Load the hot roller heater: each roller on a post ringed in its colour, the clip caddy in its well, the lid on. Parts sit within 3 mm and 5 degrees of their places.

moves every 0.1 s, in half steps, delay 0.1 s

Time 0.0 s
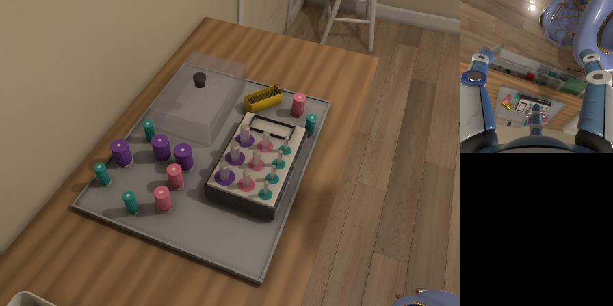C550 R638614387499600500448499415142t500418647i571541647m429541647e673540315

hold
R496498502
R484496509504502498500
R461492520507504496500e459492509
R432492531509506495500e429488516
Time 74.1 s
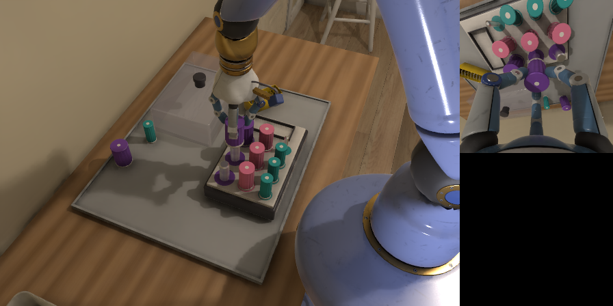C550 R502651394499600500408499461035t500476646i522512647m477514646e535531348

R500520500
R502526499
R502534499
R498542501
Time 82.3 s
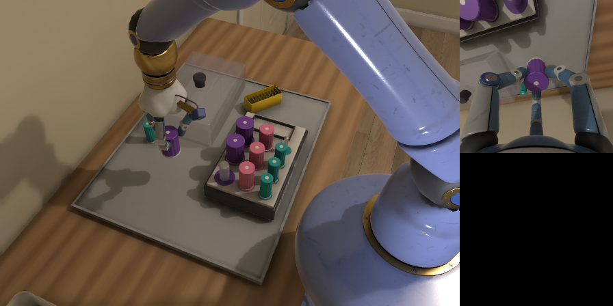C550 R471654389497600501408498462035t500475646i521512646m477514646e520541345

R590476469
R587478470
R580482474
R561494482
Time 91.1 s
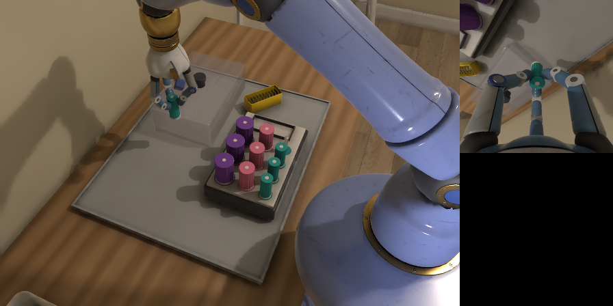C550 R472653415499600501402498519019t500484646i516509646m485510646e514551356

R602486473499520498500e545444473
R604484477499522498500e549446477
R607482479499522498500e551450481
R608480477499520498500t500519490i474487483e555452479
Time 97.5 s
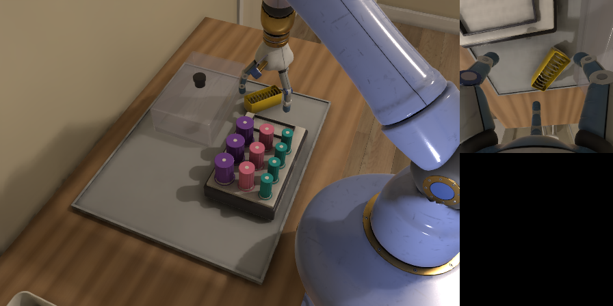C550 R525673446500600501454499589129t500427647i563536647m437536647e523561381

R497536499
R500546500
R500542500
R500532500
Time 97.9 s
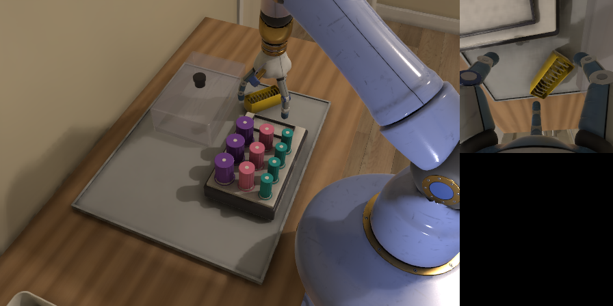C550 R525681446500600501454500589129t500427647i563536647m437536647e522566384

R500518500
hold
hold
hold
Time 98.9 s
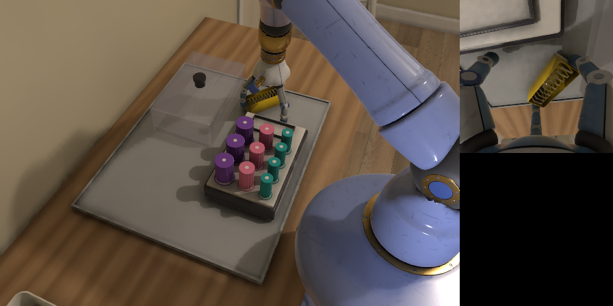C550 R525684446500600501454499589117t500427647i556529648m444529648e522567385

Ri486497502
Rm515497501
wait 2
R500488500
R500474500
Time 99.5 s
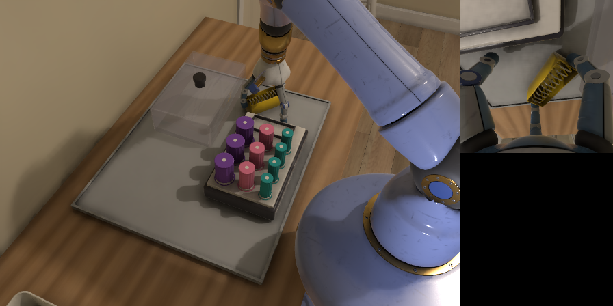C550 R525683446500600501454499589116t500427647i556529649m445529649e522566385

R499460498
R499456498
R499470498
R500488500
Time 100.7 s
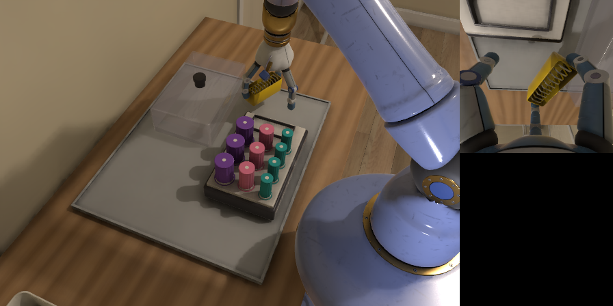C550 R525670443496600502427496568116t500427647i556529649m445529649e527554379

R505486479501438506500
R503490480500438504500
R503490480498436505500
R503490480497436506500
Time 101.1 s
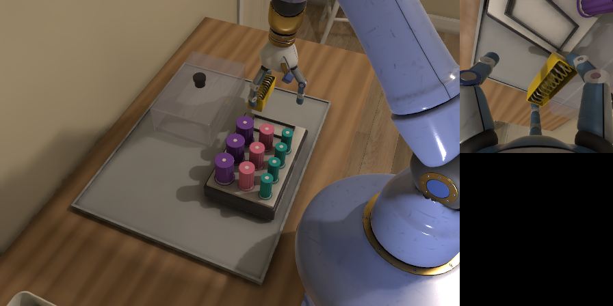C550 R525667438492600500404492527116t500427647i556529649m445529649e535548380

R505492479497438506500e525486504
R502494478498438505500e520490503
R503494480497438506500e522492506
R505494479496438505500
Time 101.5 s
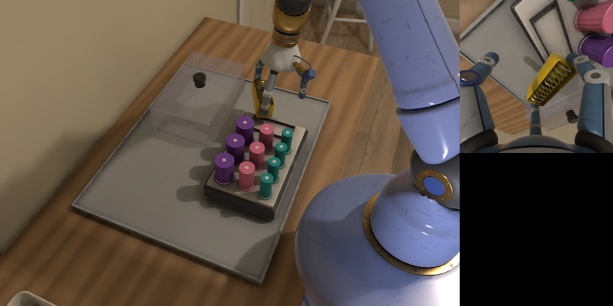C550 R525666433489599493403488479116t500427647i556529649m445529649e540546381

R503496480496438505500
R501498481493438504500
R502498483493438504500
R504500482495440503500
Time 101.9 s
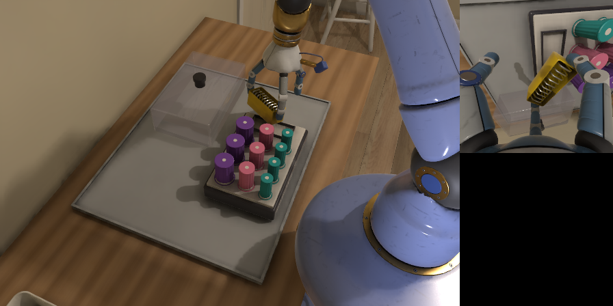C550 R526665428491598484423483438116t500427647i556529649m445529649e544545383

R503500480495440503500
R502502483494444501500
R499508487496456500500
R499512489497470499500
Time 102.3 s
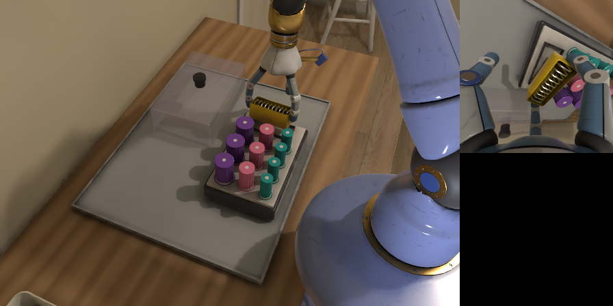C550 R527666424498598478454480414116t500427647i556529649m445529649e544546384

R501510493498484501500
hold
R500500500
hold
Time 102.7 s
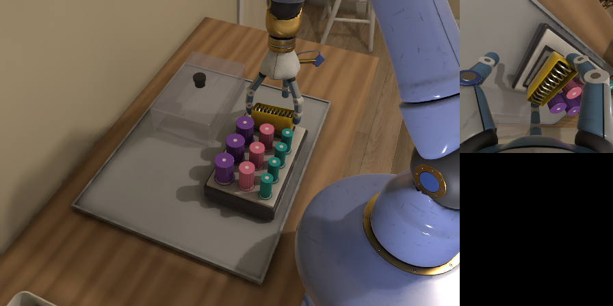C550 R527667423499597478460479411116t500427647i556529649m445529649e544547385

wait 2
R501506502502500499500
R501512502
R501512502
R499508503
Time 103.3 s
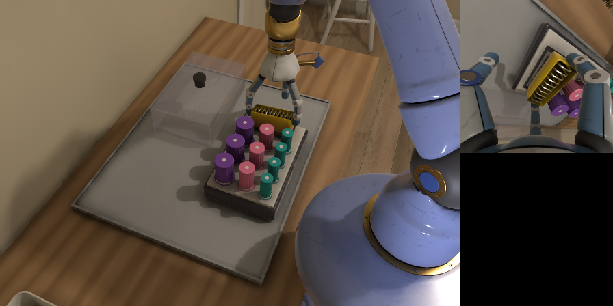C550 R527669424499598478460480410116t500427647i556529649m445529649e544548386

R495504507
R492502511503500501500
R497502506509498500500
R497504499518500499500e486484475
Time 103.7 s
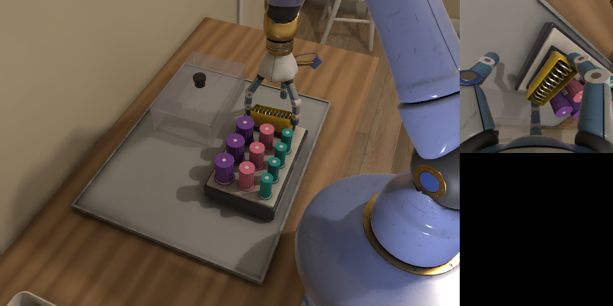C550 R526670425500598481461482410116t500427647i557529649m446528649e543548386

R498504492525500500500
R499504487527500499500
R500504488522500499500
R502504492513500499500
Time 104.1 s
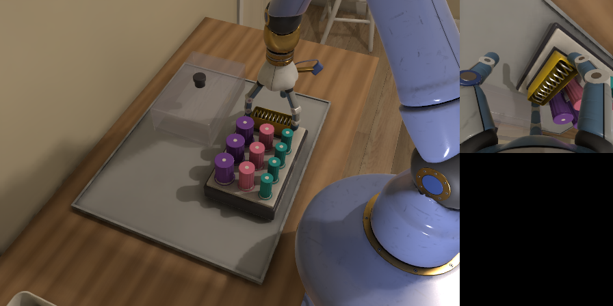C550 R526671423500600498461498408116t500427647i558529649m447528649e541543379

hold
R501502497502500499500
hold
hold
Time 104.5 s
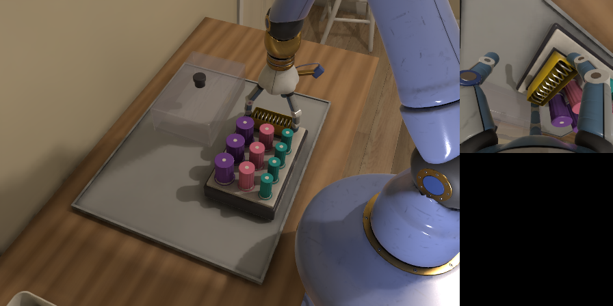C550 R526672423500600501461500408116t500427647i557529649m446528649e541543378

R500504500i489498501m510498501
R501506497i496499501m503500501
R499504498i501500500m499500500
R500500500t500498500i501501500m499501500
Rt500497500i502502500m499501500
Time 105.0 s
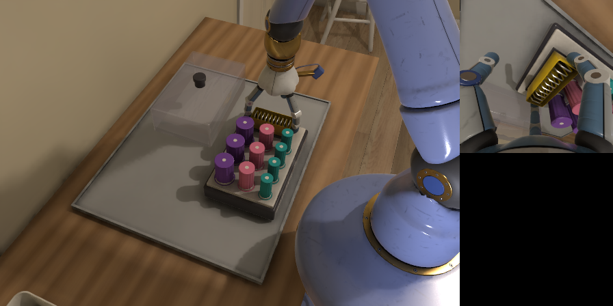C550 R526672423500600500461500408118t500427647i558529649m444528649e540543378

R500496500t500496500m498502501
R500490500t500494499i506504500m494505500
R501480502t500496500i507507499m492507499
R500470500t500498500i506507498m493507498
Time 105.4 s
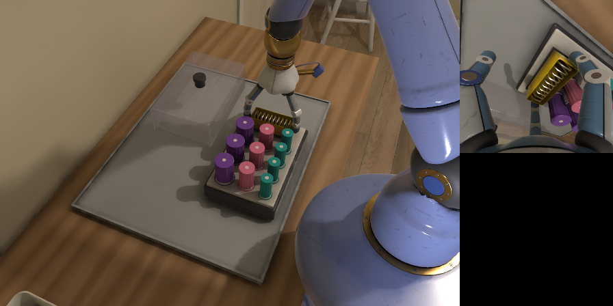C550 R526670423500600501461501408131t500420646i564533649m439532650e541542377

R499464498t500501500m495506497
R500472500t500502500i502503498m496504498
R501486502
R501494502
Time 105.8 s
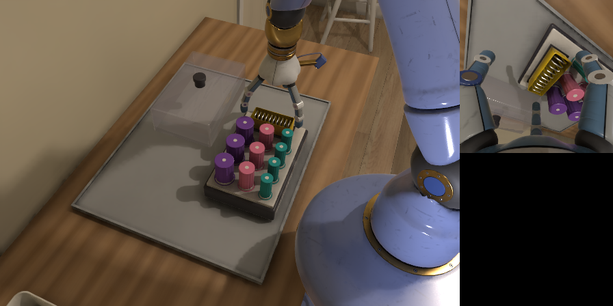C550 R526664423500600501461501408139t500422646i567538647m433538647e543539374

Ri501501500
hold
hold
R493492504500502500500t500504500i497499500m502499499
R480484509500506500500t500510501i492496500m507497500
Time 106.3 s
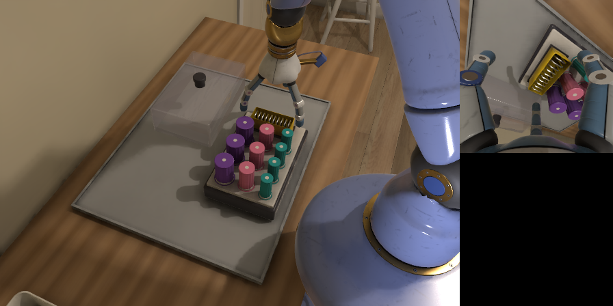C550 R526664423500600501461501408140t500422646i568539647m433538647e543538373

R461480520500512500500t500512500i490494500m510495500
R440480531500518500500t500510500i490494500m510494500
R425484542500522500500t500506500i490494500m510494500
R419486547500526500500t500504500i490494500m510494500e452538513
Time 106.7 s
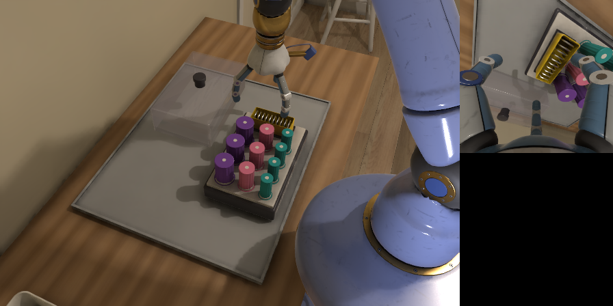C550 R516659428500600500451501413115t500435647i557533647m443533647e537542374

R417490548499526503500t500504500i490494500m510494500e453544514
R418490545499526503500t500506500i490494500m510494500
R419488547501526502500t500508500i490494500m510494500
R421488548501526502500t500509500i490494500m510494500
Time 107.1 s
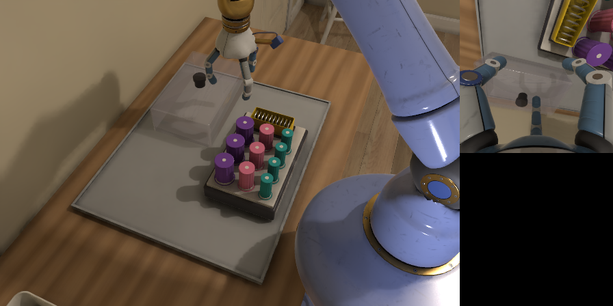C550 R498657439500600499435500424092t500441647i545526647m455526647e527552378

R421492544501524502500t500509500i490494500m510494500
R426500536501522502500t500508500i489494500m511494500
R444508526501516502500t500508500i489494500m511494500
R466514517501510502500t500511500i495497500m505497500
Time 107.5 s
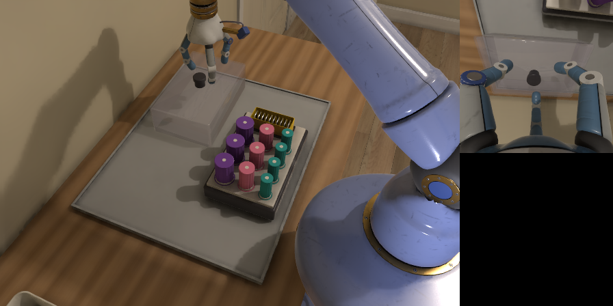C550 R482656447500600499423500437067t500452647i533519647m467519647e520566383

R485512510t500512500i496498500m505497500
Rt500512500i498499500
R501502502501500502500t500503499i494496498m506497498
Rt500510497i484491494m516491494
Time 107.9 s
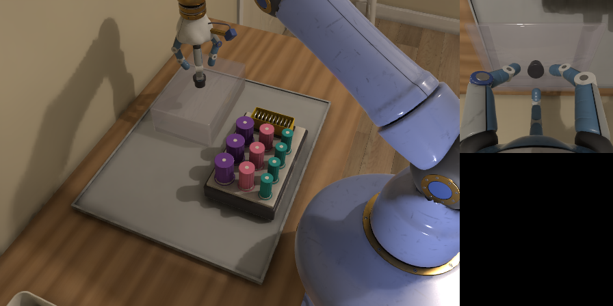C550 R479658449500600500421500439049t500465647i528516647m473516647e520569384

Rt500501500i499499500m501500500
Rt500509498i493496498m506496498
Rt500499502i508505503m491505503
R500504500
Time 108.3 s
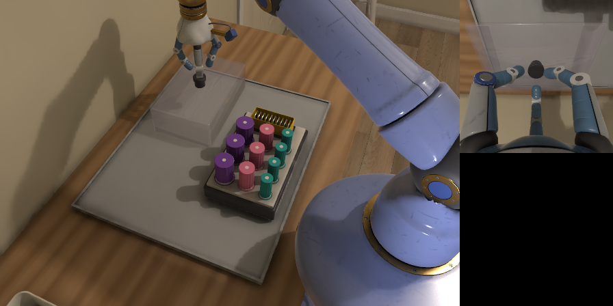C550 R479658450499600500421499439034t500471645i520511645m480512645e520569384

R499512498t500497501m493504502
R497526499
R498538501
R500536500
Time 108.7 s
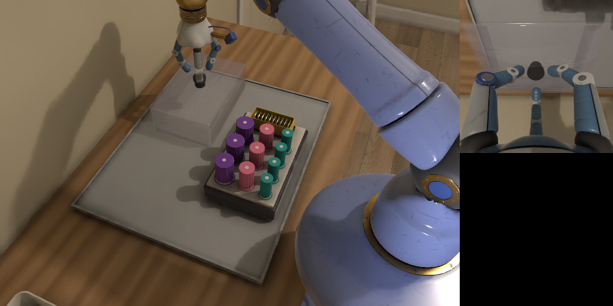C550 R479662449499600500421499439045t500469646i526515647m473515647e519572385

R500526500
R502514499
hold
R500500500
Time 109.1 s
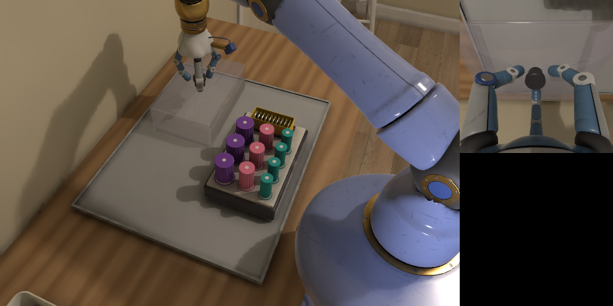C550 R479667449499600500421499439046t500469646i526515647m473515647e519573386

hold
Rt500502500i498499500m502499500
R501500502t500504500i496497500m504498500
hold
Rt500504500i496497500m504498500
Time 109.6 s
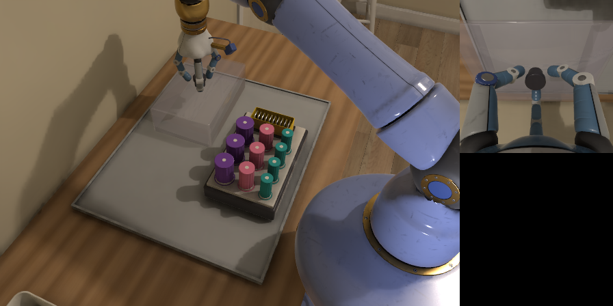C550 R479667450499600500421499439041t500471646i524514647m475514647e519574386

R500502500t500504500i496498500m504498500
Rt500504500i495498500m504498500
Rt500504500i495498500m504497500
R499500498t500504500i495498500m504497500
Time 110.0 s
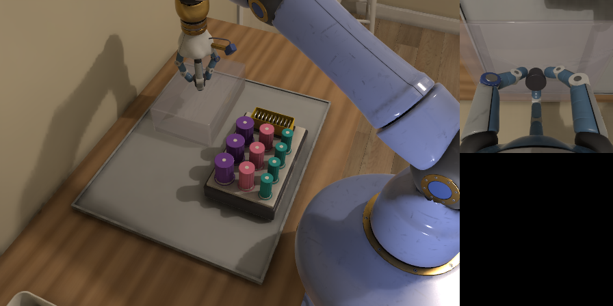C550 R479668450499600500421499439031t500476646i519511647m480512647e519574386

Rt500499500i495497500m504497500
R499498498t500499500i500500499m504498500
R500496500t500501500i498499499m501500500
Rt500512496i487492493m512494494
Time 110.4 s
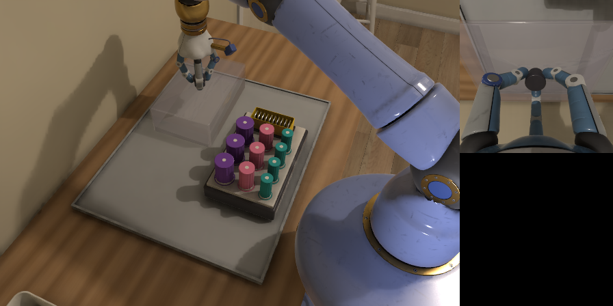C550 R478668449499600500421499439027t500476647i518510647m483510647e519574386

R502494499t500520491i477486486m521488486
R499484498t500522489i473484482m526485482
R500470500t500523487i471483479m527484480
R500458500t500524487i469481477m530483478
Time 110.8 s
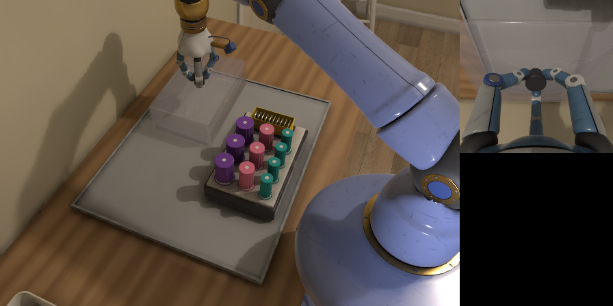C550 R478665449499600500421499439022t500480645i515510646m484509646e519572385

R502452499i470481477
R502466499
hold
hold
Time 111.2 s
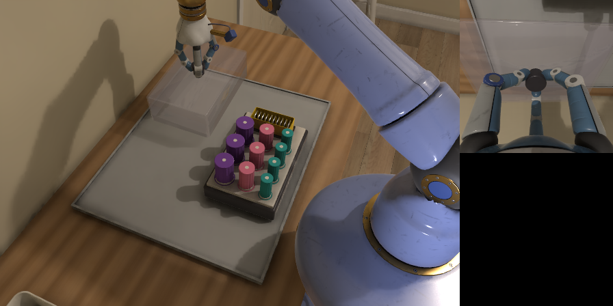C550 R479658449499600500421499439021t500480645i515510646m484509646e520569384

hold
R502484499
R503470496
R508448489e504468482
R513434482e508454473
